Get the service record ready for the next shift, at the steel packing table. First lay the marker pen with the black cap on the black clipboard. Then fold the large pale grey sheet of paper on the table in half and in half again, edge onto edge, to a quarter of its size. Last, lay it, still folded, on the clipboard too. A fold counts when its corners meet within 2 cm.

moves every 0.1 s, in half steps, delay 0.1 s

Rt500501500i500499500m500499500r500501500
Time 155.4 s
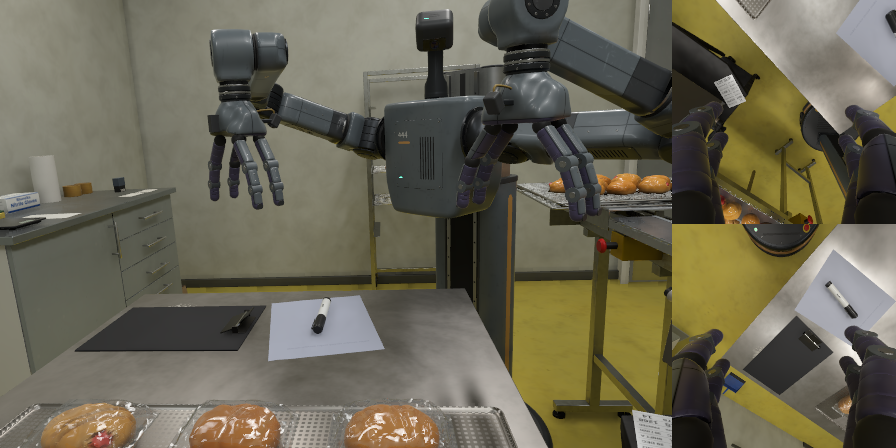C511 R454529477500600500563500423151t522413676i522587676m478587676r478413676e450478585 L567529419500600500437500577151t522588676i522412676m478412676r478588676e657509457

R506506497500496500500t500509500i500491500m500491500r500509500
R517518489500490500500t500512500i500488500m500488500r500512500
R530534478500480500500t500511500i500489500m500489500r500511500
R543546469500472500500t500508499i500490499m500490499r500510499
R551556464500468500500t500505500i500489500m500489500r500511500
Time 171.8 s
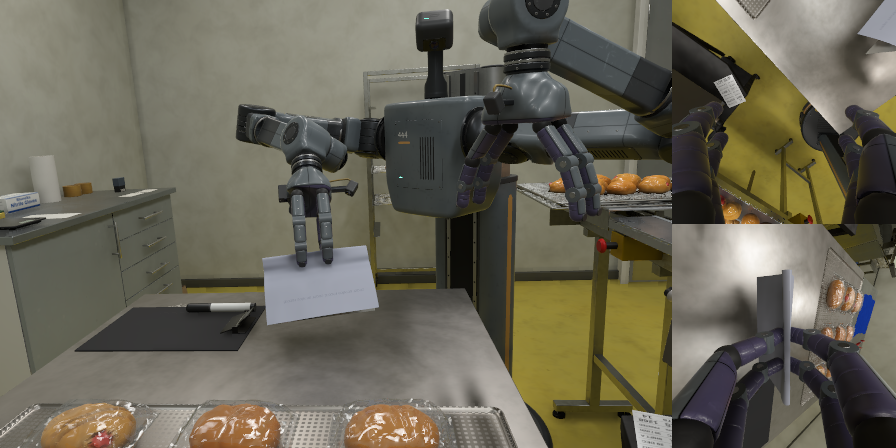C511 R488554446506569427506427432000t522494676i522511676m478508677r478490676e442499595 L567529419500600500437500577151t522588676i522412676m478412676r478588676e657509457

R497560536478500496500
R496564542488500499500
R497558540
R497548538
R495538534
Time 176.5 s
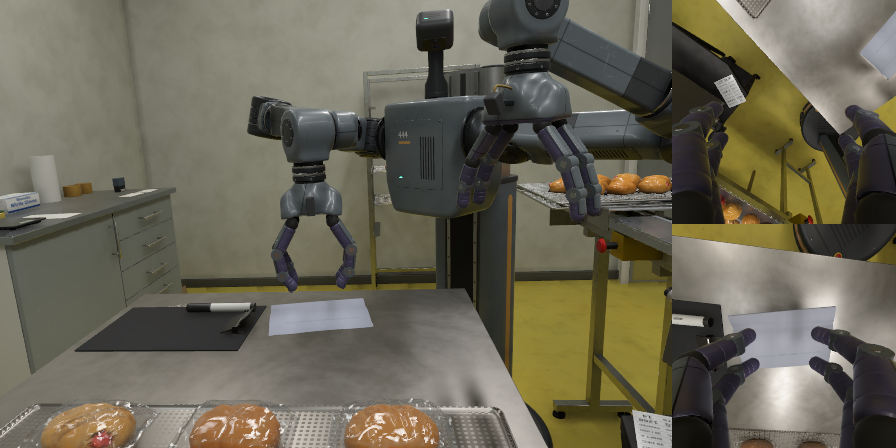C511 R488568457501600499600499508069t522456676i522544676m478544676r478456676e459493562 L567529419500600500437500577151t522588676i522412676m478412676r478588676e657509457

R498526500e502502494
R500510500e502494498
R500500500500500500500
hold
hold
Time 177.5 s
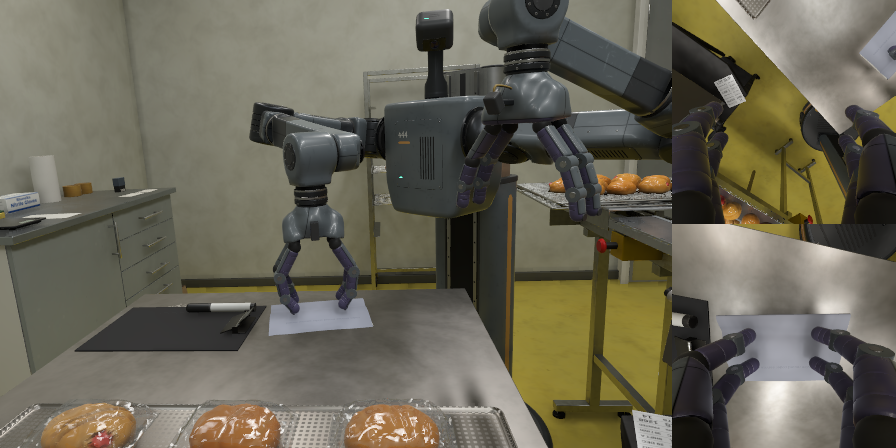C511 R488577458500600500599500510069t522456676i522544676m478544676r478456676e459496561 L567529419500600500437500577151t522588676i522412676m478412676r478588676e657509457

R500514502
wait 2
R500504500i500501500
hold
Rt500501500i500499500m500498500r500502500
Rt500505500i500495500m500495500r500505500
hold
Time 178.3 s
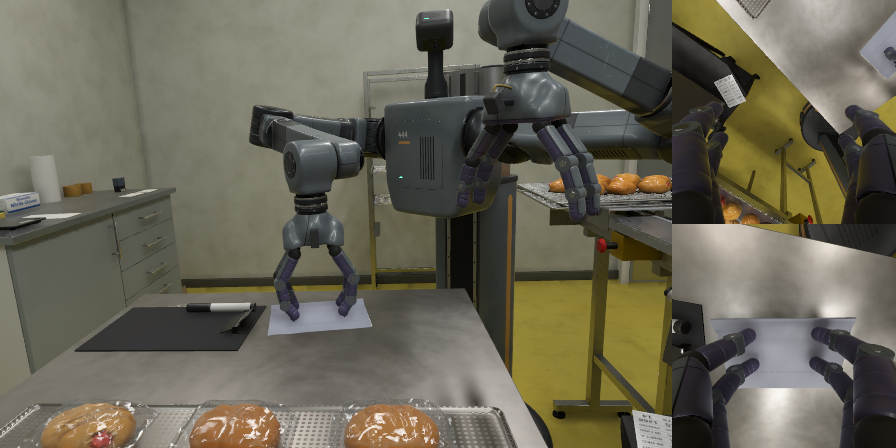C511 R487579458500600499600500510069t522456676i522544676m478544676r478456676e458496562 L567529419500600500437500577151t522588676i522412676m478412676r478588676e657509457

Rt500505500i500495500m500495500
Ri500495500m500495500r500505500
Rt500504499i500494499m500494499r500506499
Rt500510498i500486497m500487497r500513497
Rt500515497i500479496m500481496r500519496
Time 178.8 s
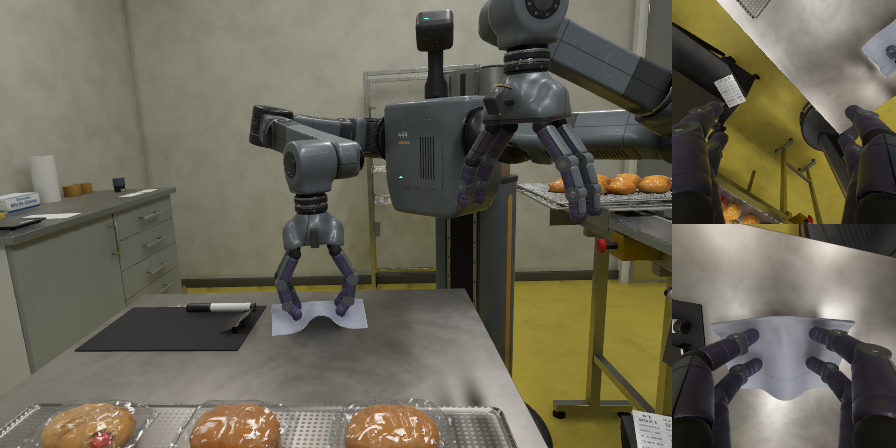C511 R487579458500600499600500509060t522461676i522540676m478537676r478462675e458496561 L567529419500600500437500577151t522588676i522412676m478412676r478588676e657509457

hold
Rt500509499i500488498m500492499r500508499
Rt500505500i500496500m500499501r500501501
Ri500500501m500502502r500498502
Rt500501501i500501502m500503502r500496503
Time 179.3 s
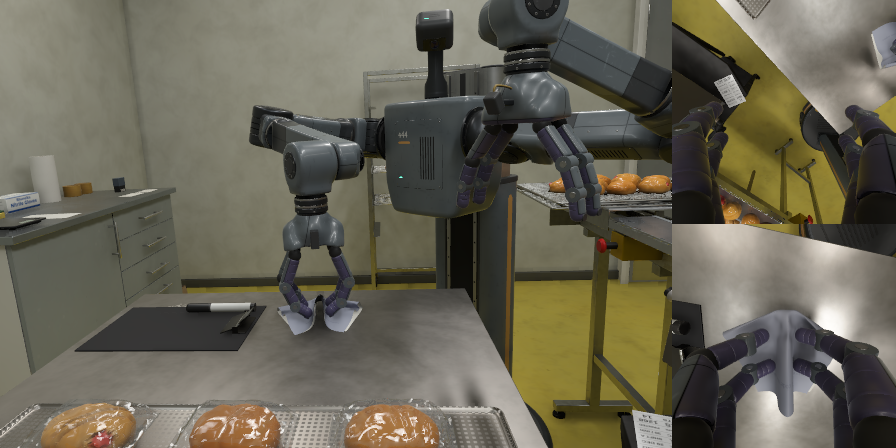C511 R487580458500600500600500510031t522473674i522524673m478521673r478478673e458496561 L567529419500600500437500577151t522588676i522412676m478412676r478588676e657509457

Ri500501501m500503502
Ri500501501m500503501
Rm500502501
Rm500502501r500498501
hold
R500500502t500504499i500495499m500496499r500504499
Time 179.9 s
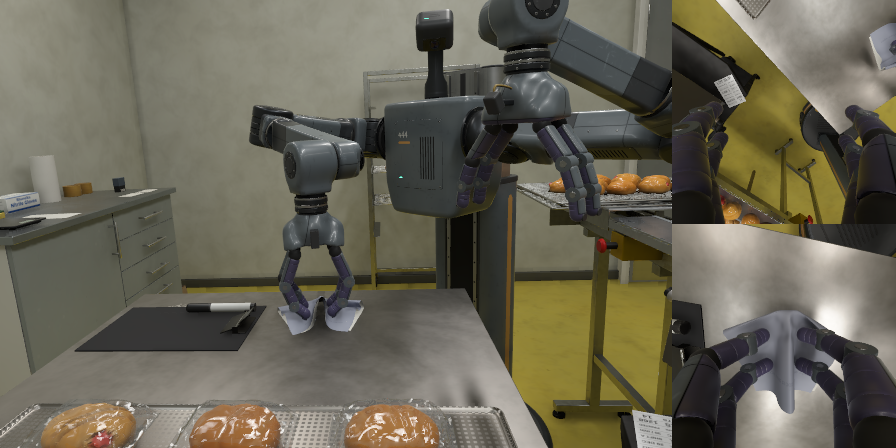C511 R487579458500600500600500510033t522473675i522526675m478525675r478475675e458496561 L567529419500600500437500577151t522588676i522412676m478412676r478588676e657509457

R500496502t500508498i500491497m500491497r500509497
R498494500t500508498i500489497m500490497r500510497
R498490500t500507499m500492498
R500488500t500504499i500494499m500494499r500506499
R500486500t500495502i500507503m500506503r500494503
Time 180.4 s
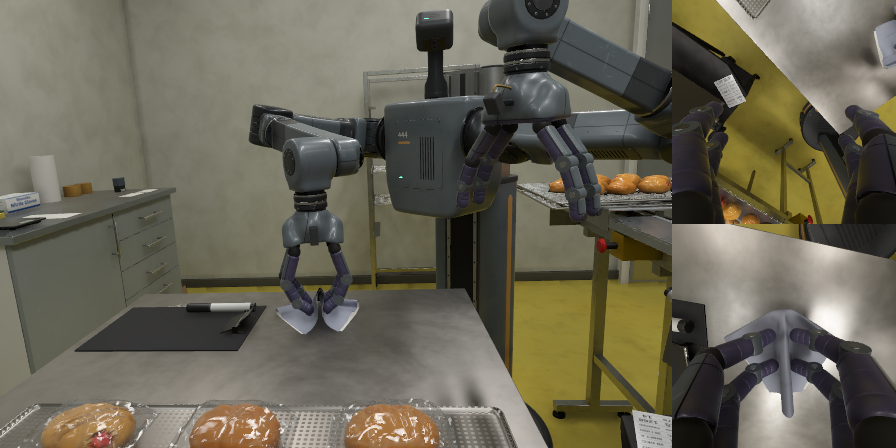C511 R487577458500600500600500510014t522482673i522515672m478514672r478484673e458496562 L567529419500600500437500577151t522588676i522412676m478412676r478588676e657509457

R500490500t500499503i500503504m500503504r500498504
Ri500502503m500502503r500499503
R500498500t500503501m500497501r500503501
R500500500t500506500i500496500m500495500r500506500
Rt500506500i500496500m500495500r500506500
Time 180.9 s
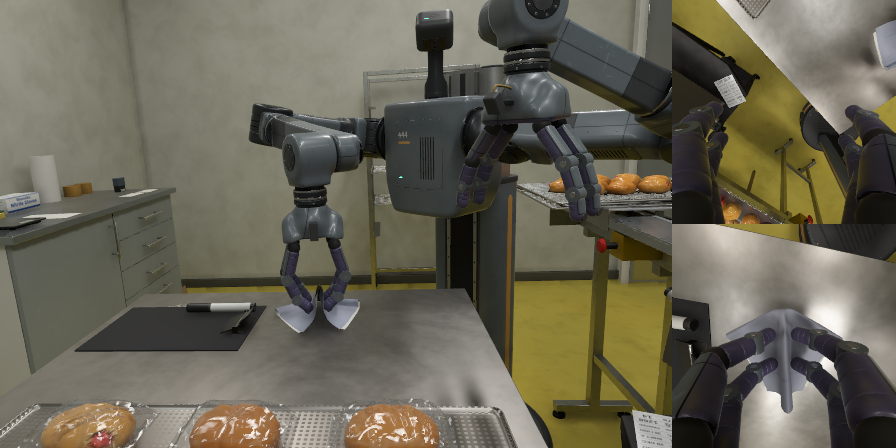C511 R487576458500600500600500510017t522482676i522518676m478517676r478482676e458495562 L567529419500600500437500577151t522588676i522412676m478412676r478588676e657509457

Rt500506500i500496501m500495500r500506500
Rt500506500i500496501m500494500r500506500
Rt500506500i500495500m500494500r500506500
Rt500506499i500493499m500494499r500506499
Rt500506499i500493499m500494499r500507499
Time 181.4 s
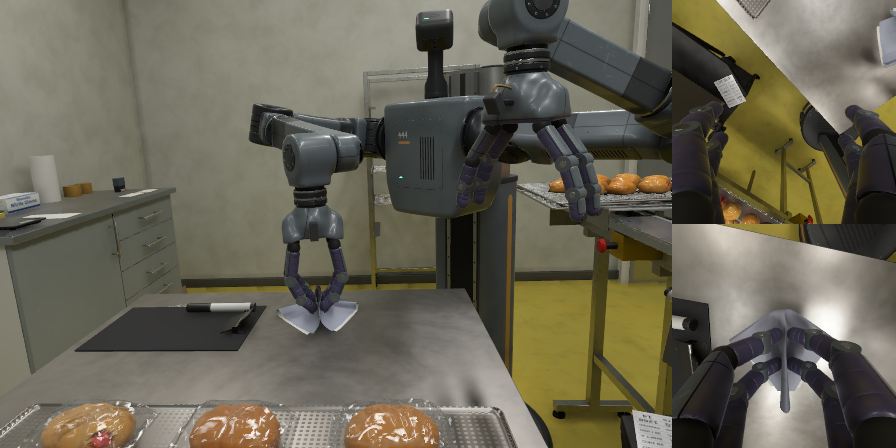C511 R487576458500600500600500510002t522491676i522512677m478510676r478490677e458495562 L567529419500600500437500577151t522588676i522412676m478412676r478588676e657509457

Rt500506499i500494499m500494499r500507499
Ri500493499r500507499
Rt500504499i500494498m500494498r500506498
Rt500508496i500488495m500489495r500512494
Rt500511495i500484493m500484493r500517492
R500504502t500512495i500483493m500483493
R500506502
hold
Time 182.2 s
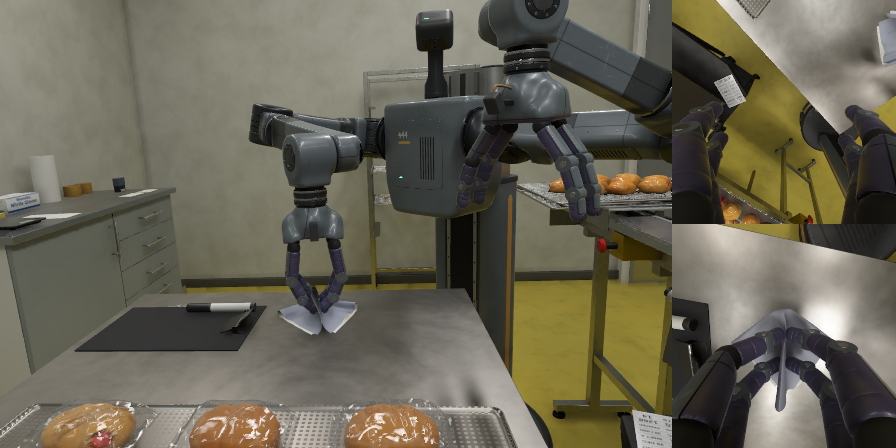C511 R487577458500600500600500510000t522493677i522511677m478510677r478491678e458496562 L567529419500600500437500577151t522588676i522412676m478412676r478588676e657509457

R500502500
R500500500
R500496500
R500490500
R500484500
R500478500
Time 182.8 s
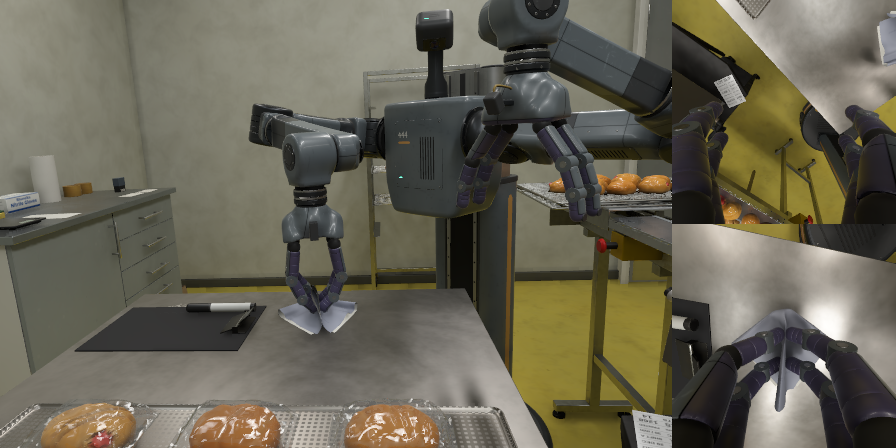C511 R487575458500600500600500510000t522493677i522511677m478510677r478491678e458495562 L567529419500600500437500577151t522588676i522412676m478412676r478588676e657509457

R500476500
R500476502
R500476502
R500476500
R500478500
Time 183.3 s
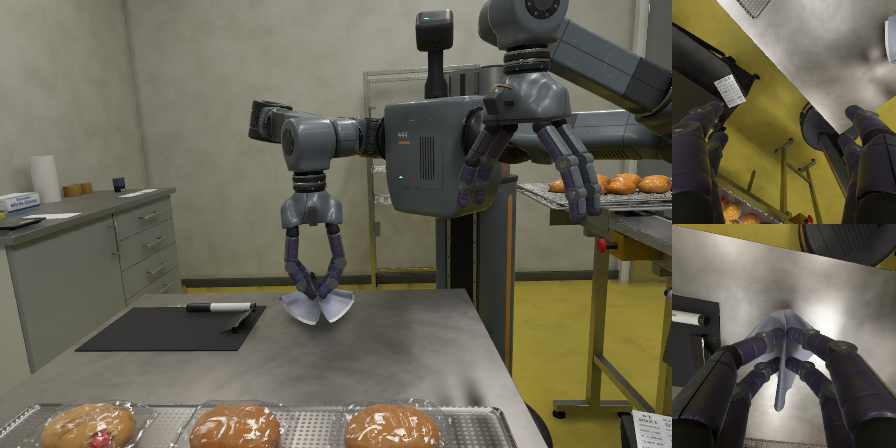C511 R487568458500600500600500510000t522493677i522511677m478510677r478491678e458493563 L567529419500600500437500577151t522588676i522412676m478412676r478588676e657509457

R500486500
R500494500
hold
hold
R504498504494510498500e493490511 Lt500497500i500504500m500504500r500496500
R509496509487522493500 Lt500488500i500512500m500512500r500488500
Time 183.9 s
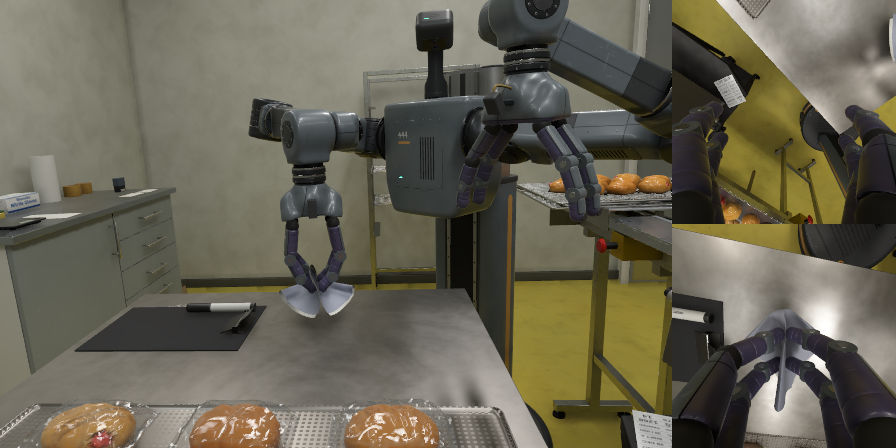C511 R488566458501600499600500508000t522493677i522511677m478510677r478491678e458491564 L567529419500600500437500577151t522588676i522412676m478412676r478588676e657509457

R513492515479534486500 Lt500488500i500512500m500512500r500488500
R517490517474542480500 Lt500490500i500511500m500511500r500489500
R520490520472546474500 Lt500494500i500511500m500511500r500489500
R521490518472546470500e459514583 Lt500495500i500511500m500511500r500489500
R521492518475546468500 Lt500495500i500511500m500511500r500489500
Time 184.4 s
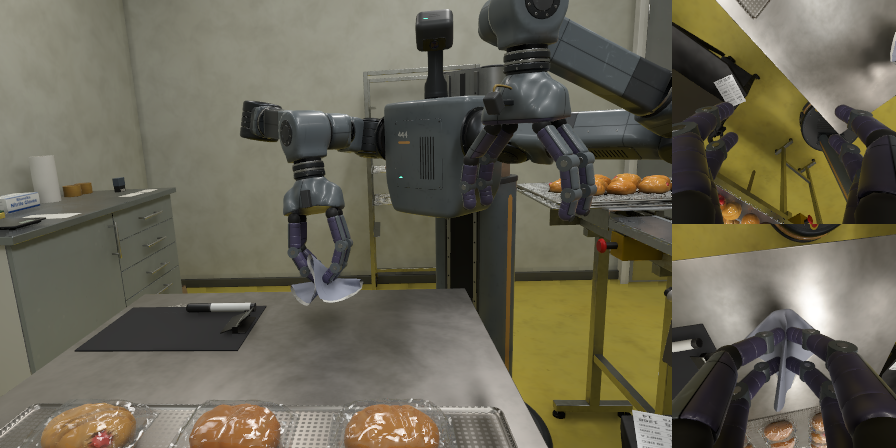C511 R493564461513596475594480474000t522493677i522511677m478510677r478491678e447493582 L567529419500600500437500577123t522572676i522430676m478430676r478570676e657509457

R520494520475544466500 L498500502500502500500t500493500i500511500m500511500r500489500
R520498520471538461500 L489502509500512500500t500492500i500511500m500511500r500489500
R518500520467534459500 L478506520500524500500t500492500i500511500m500511500r500489500
R516506521466528457500e482560595 L463510533500540500500t500492500i500512500m500512500r500488500
R516510523464522455500e492570598 L450512544500554500500t500491500i500512500m500512500r500488500e479490484
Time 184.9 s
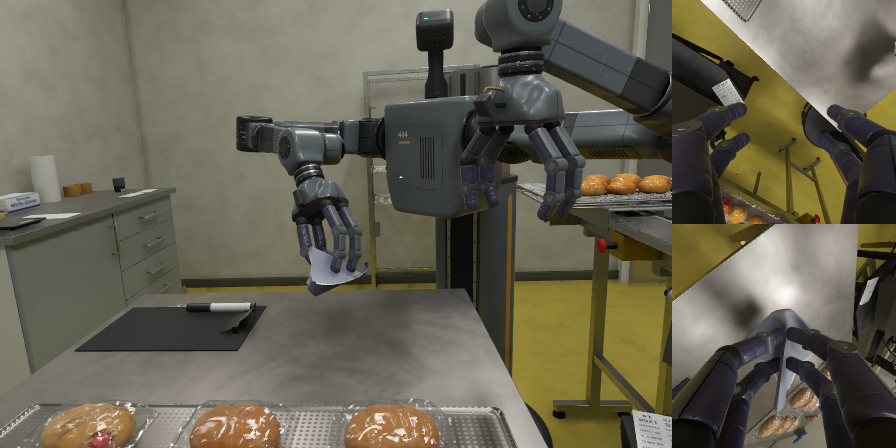C511 R499562465529576442565440453000t522493677i522511677m478509677r478491678e439505607 L563530422500600500448500585096t522562676i522446676m478446676r478553676e656508456

R516512523462518455500e500582592 L442516549500562500500t500491500i500512500m500512500r500488500
R516512519462514457500e507584585 L439518551500564500500t500491500i500510500m500510500r500490500
R515508517469510463500e511566563 L448514544500556500500t500491500i500505500m500505500r500495500
R513510513477506468500m500483492e514564543 L461512535500544502500t500489500i500504500m500504500r500496500
R509508509478506472500r500517492e519568536 L468508527500538502500t500488500
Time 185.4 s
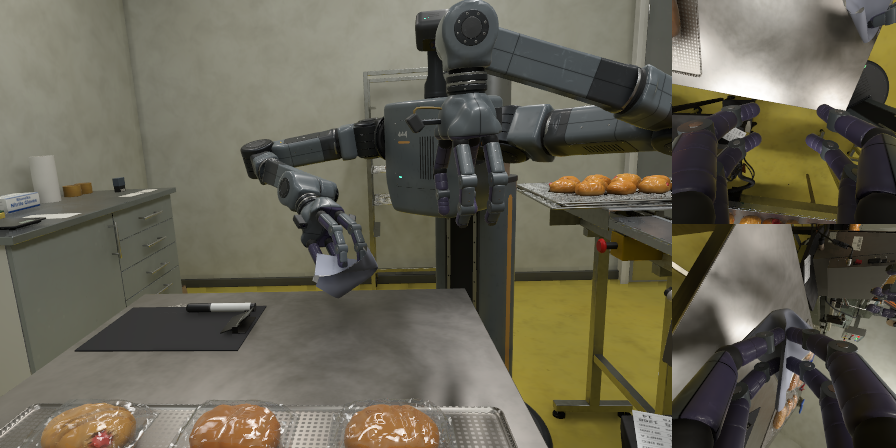C511 R504563470542540419529409470000t522493677i522511678m478509677r478491677e441525626 L548534435501600500501500600068t522548676i522460676m478460676r478540676e648503451

R507512515480506476500e523570538 L465510531500540500500t500498499i500507499m500507499r500493499e483474491
R495514532484504479500e524552550 L450514542500552500500t500497500i500501500m500501500r500499500e473458488
R484518547487502483500 L433516557500572500500t500498500e461446485
R473518554 L429518562500578500500e449450482
R471520556500500498500 L433520559502572500500e447456483
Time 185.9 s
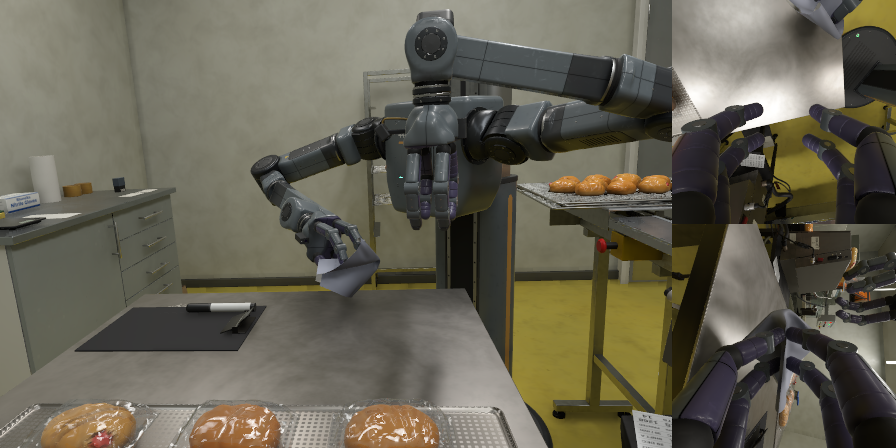C511 R504565477545520413510402483000t522493677i522512678m478509677r478491677e446535638 L537537444501600499544500590057t522540676i522464676m478464676r478536676e642495448

R472522552506500501500 L435520557502572502500e445450489
R474526550508500503500 L435520555502570502500
R474530548510500505500 L435520559500562502500
R474534546509498507500 L433522561496554502500
R479538538510498505500 L435524559494542501500
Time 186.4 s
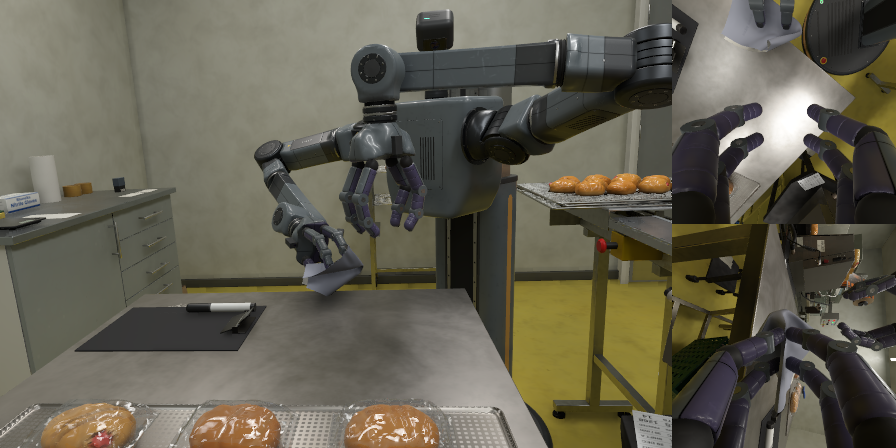C511 R495573493544525414512403477000t522493677i522512678m478509677r478491677e447519651 L516543462501600499592500539056t522538676i522463676m478463676r478537676e620479444

R486538527510500505500 L437526559492534501500
R495536512 L439526561492532501500e421452511
R500530502 L439526561492530501500e416456515
R500518498502498500500 L437524561490530501500e412472515
L441526557490528501500
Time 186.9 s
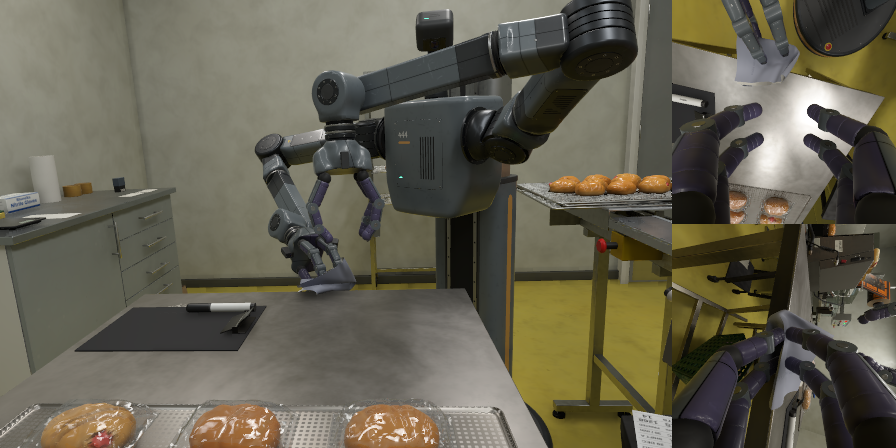C511 R493581498543530415514405473000t521493677i522512678m478509677r478491677e447518652 L501550476500600491600500509056t522538676i522463676m478463676r478537676e601469446

L452526546494522499500
R502500500 L467526533496516500500
L483528517
L496528504
L500516500
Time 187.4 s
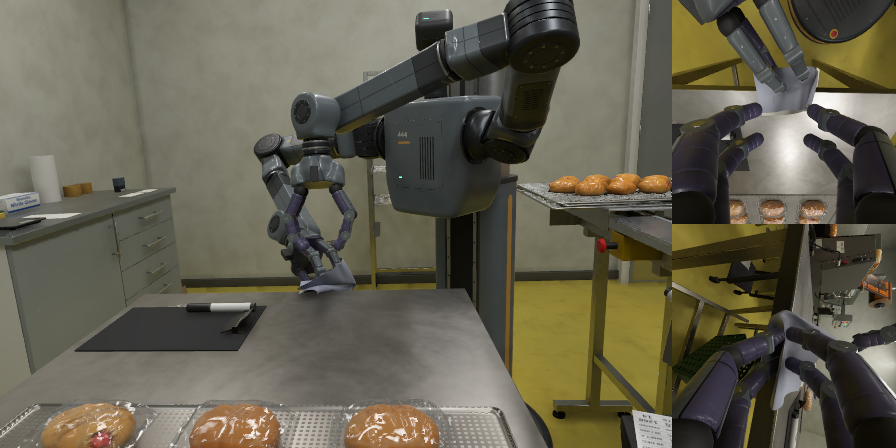C511 R492582498544531416515405472000t521493677i522512678m478509677r478491677e447518651 L489558487499599484600499490056t522538676i522463676m478463676r478537676e583466450

L500504502
hold
hold
hold
hold
hold
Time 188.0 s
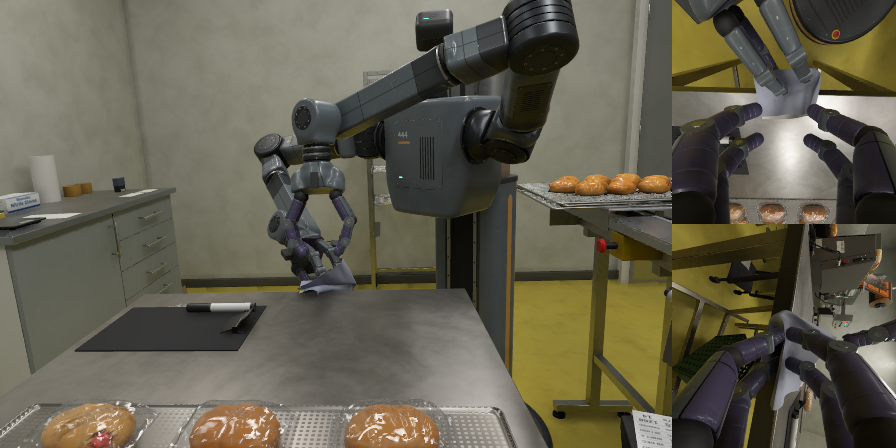C511 R493582498544531416515405472000t521493677i522512678m478509677r478491677e447518651 L489559487499599485600500490056t522538676i522463676m478463676r478537676e583466450

R502502498
hold
hold
L500502498
L502518498
L502534494500502500500e497516492
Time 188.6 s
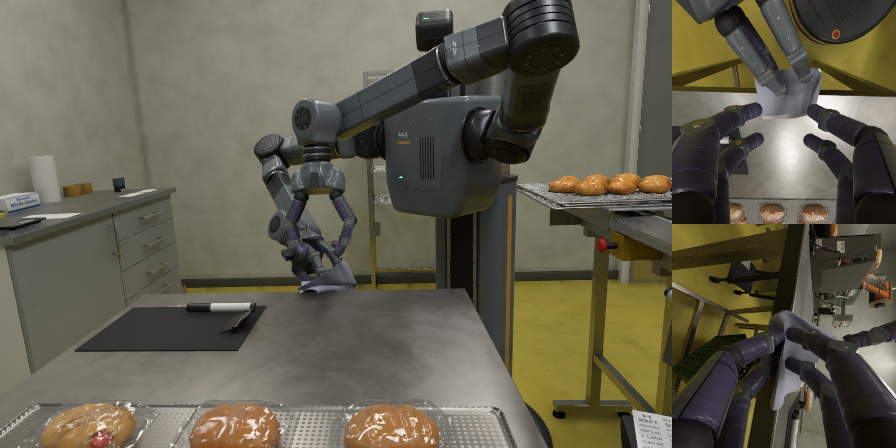C511 R493583498544531416515405472000t521493677i522512678m478510677r478491677e447518651 L489561487499599485600500490056t522538676i522463676m478463676r478537676e583466450

L503540488e499520490
L502542482e499516492
L500540478e501516492
L502538478e501516492
L502536482e501514492
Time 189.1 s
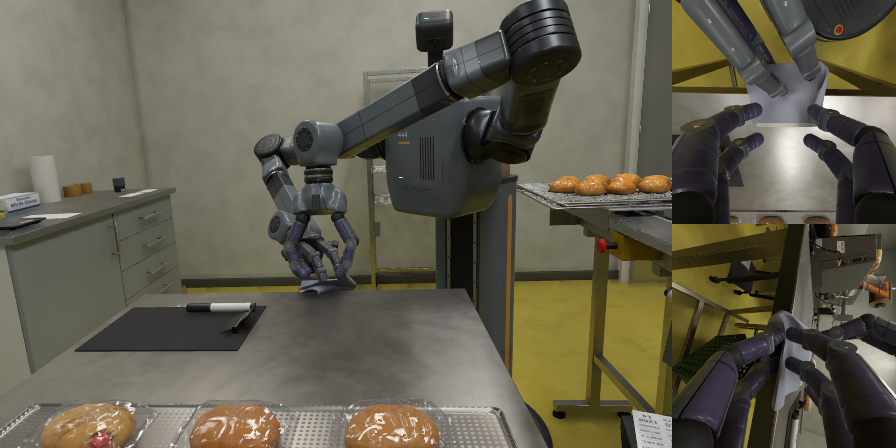C511 R493583498544531416515405472000t521493677i522511678m478510677r478491677e447518651 L490572482499599485599500490056t522538676i522463676m478463676r478537676e583471447

L503534488e499512494
L502528494
L502522498
L500514500
L500508500
